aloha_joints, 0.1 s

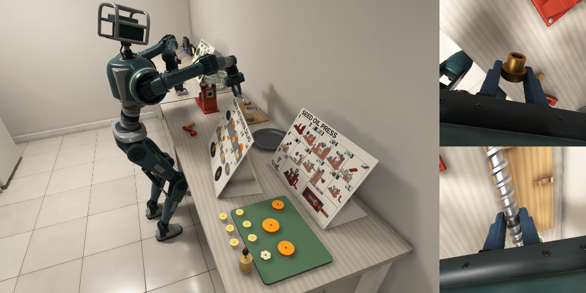R joints 111 29 -120 79 -78 69 -32, 584 -185 141, 20 -4 -98, 96 -20 20, 22. L joints 106 6 -85 122 99 -97 142, 272 -18 198, 19 9 -98, 44 -90 1, 33. Torso joints 396. Base. Camera -249 -1486 785, 39 74 -55, 87 -50 -5
[1.846, 0.104, -1.476, 2.127, 1.734, -1.693, 2.484, 0.30, 1.935, 0.499, -2.087, 1.380, -1.357, 1.206, -0.563, 0.20, 0.396, 0.000, 0.000, 0.000]

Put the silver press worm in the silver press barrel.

[1.847, 0.103, -1.476, 2.128, 1.734, -1.693, 2.485, 0.23, 1.968, 0.556, -2.086, 1.495, -1.339, 1.241, -0.521, 0.00, 0.397, 0.000, 0.000, 0.000]
